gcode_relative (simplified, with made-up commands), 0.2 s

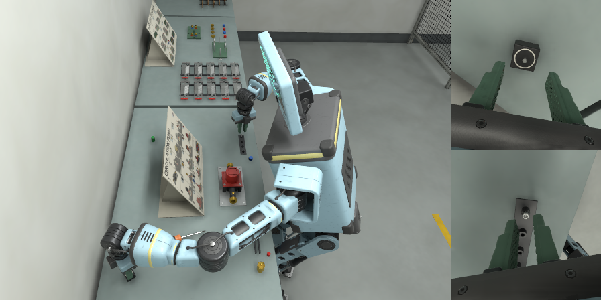R 362 -297 55, 0 0 -100, -75 -66 0, 18. L 550 573 64, -1 0 -100, -82 57 1, 50. Base. Camera 88 1047 1260, 18 -69 -70, -95 -30 4

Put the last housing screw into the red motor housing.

T1 G91 G1 X-0.1 Y-0.2 Z-12.1
